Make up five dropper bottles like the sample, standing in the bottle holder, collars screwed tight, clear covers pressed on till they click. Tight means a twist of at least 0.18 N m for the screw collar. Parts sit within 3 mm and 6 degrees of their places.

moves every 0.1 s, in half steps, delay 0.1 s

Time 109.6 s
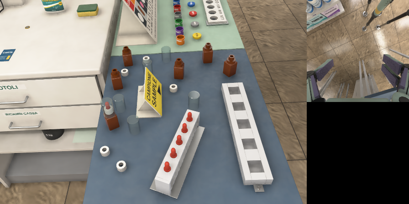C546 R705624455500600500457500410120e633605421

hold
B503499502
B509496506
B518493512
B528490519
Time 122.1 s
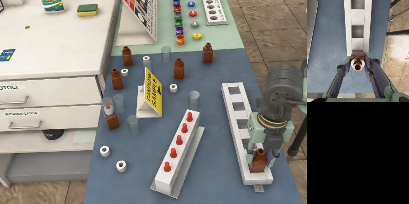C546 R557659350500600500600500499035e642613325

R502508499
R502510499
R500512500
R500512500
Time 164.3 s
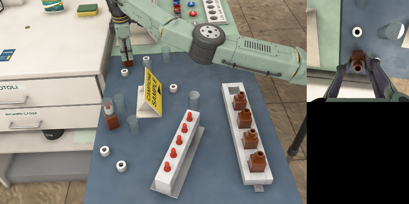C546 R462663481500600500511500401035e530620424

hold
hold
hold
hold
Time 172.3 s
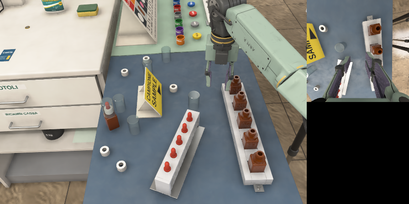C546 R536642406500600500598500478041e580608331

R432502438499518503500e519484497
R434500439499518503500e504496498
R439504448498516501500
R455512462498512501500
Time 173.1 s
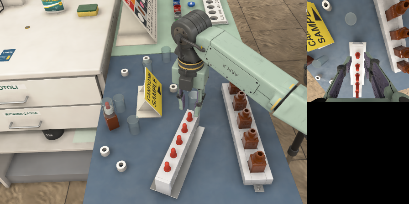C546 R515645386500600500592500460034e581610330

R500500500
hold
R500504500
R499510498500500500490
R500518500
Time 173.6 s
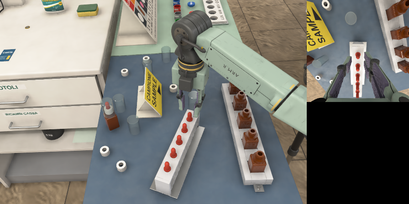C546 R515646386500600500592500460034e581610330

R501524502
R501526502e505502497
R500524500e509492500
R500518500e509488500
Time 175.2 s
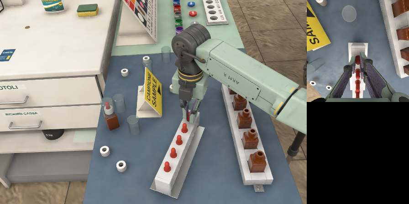C546 R515654386500600500592500460010e583609329

R500500500500500500497
R500500500500500500497
R500500500500500500497
hold
hold
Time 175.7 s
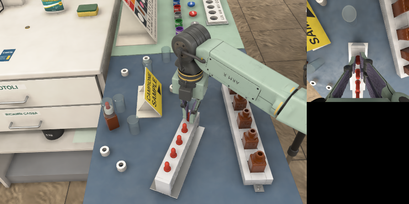C546 R515654386500600500592500460010e583609329

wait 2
R502488499
R502472499
R499454498
R497440499
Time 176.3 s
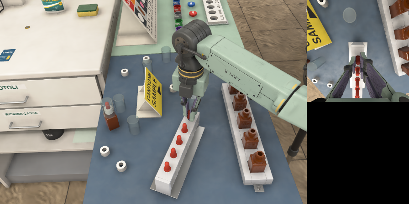C546 R515649386500600500592500460010e583608330

R500428500
R504422503
R515432513
R530450525
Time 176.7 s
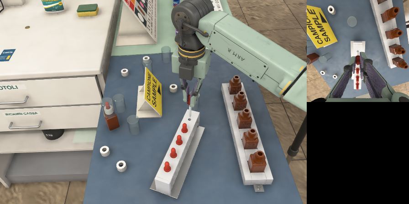C546 R516634386499600500592501460010e583601333

R544474541
R557492552
R558500554
R556502555
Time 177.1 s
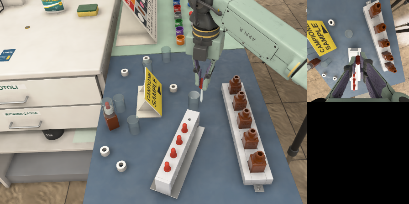C546 R526629396499600500592501460009e585597334

R559502556e510478506
R563500556e508480507
R561500557e485502505
R559500556e475506508
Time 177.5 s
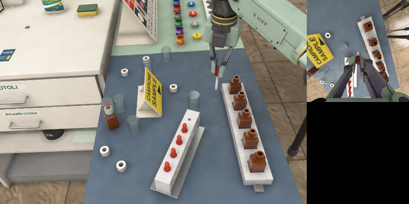C546 R539629408499600499592501460009e587592336

R553498554e483490515
R554496556e476492519
R554498551e464502518
R548504543e472500516
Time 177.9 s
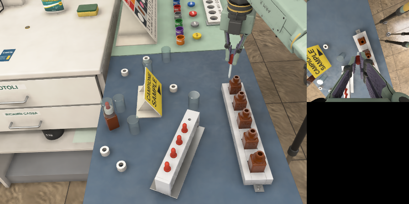C546 R551628420499600499592501460009e583591339

R534508528e481500511
R524510517e482508504
R511508508e487510502
hold
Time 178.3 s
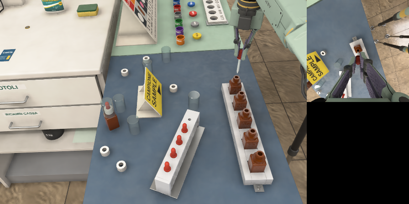C546 R558630426499600500592501460010e578592341

hold
R500500500
hold
R499506498
R498510496
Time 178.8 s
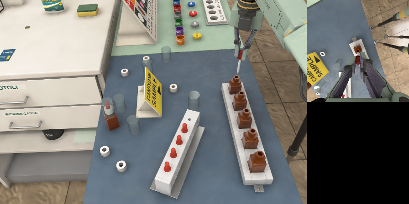C546 R558630426500600500592500460010e577593341

R497512495
R498516496
R499518498
R501520497
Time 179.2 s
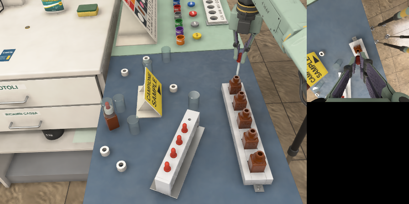C546 R557633425500600500592500460010e577594340

R500520500
R501520502
R500518500
R499516498
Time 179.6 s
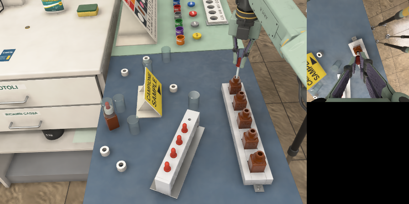C546 R557637425500600500592500460010e577596339

R499514498
R500510500
hold
R501502502
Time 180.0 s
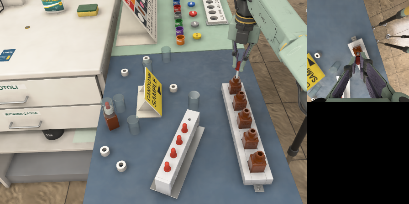C546 R557640425500600500592500460010e576597338

hold
R500500500
hold
R500502500
R501508502
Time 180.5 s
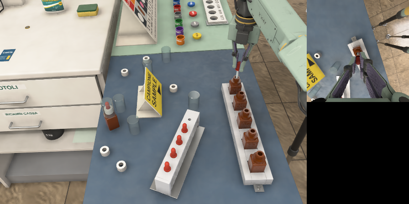C546 R557641425500600500592500460009e576597338

R500514500
R497518499
R497520499
R500522500
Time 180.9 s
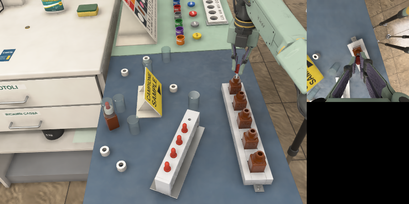C546 R557644425500600500592500460010e576598338

R500522500
R500520500
R502516499
R500512500
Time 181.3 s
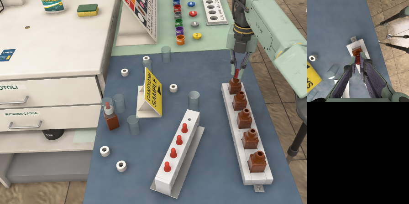C546 R557648425500600500592500460010e575600338

hold
hold
R500500500500500500516
hold
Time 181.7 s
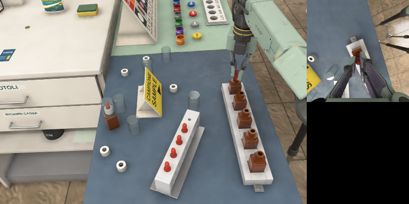C546 R557649425500600500592500460010e575600337

hold
hold
hold
hold
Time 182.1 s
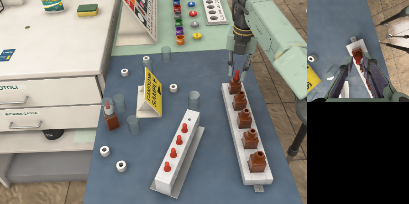C546 R557649425500600500592500460026e575600337

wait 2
R500486500
R500468500
R496450495e511480504
R488442486
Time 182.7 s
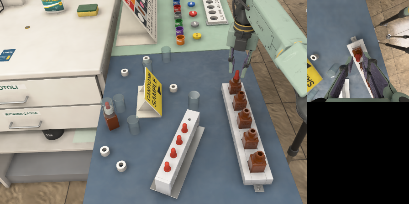C546 R557645425500600500592500460026e575599338

R468460467
R447484446
R435500436
R435504436
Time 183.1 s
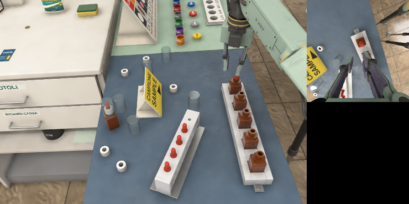C546 R549638416500600500592500460026e578600335

R437506435e517526480
R440506432e536500482
R441504429e535496485
R441502431e516508488
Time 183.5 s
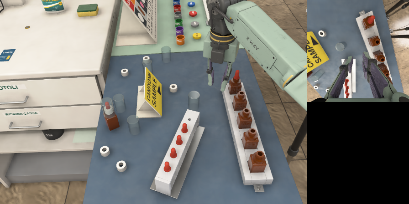C546 R536638402500600500592500460026e583605331

R438504432e515500495
R434506434e516484501
R434504434e504492503
R436504438
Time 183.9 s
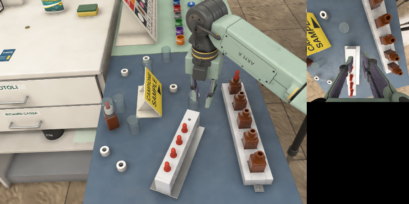C546 R522639387500600500592500460026e586605330

R442514446
R453526459
R471534477
R488534493
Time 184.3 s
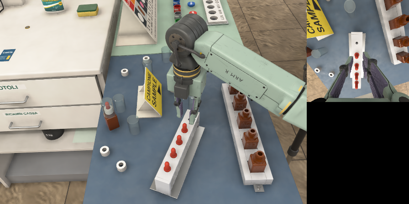C546 R511643376500600500592500460026e584608329

R498522501
hold
hold
hold
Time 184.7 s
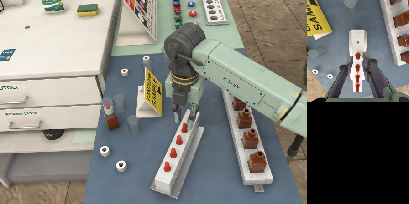C546 R511647376500600500592500460026e584610329

R500506500
R498514501
R500524500
R500530500
R499526498
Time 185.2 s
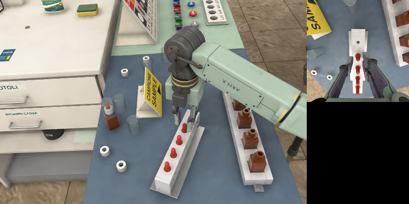C546 R511650376500600500592500460026e584612328

R499518498
R500510500
hold
R500500500
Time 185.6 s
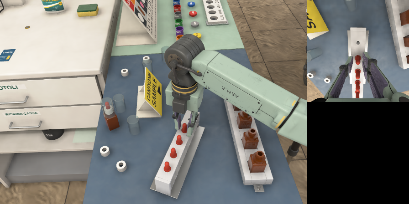C546 R510654376500600500592500460026e584614327

R500500500500500500482
hold
hold
hold
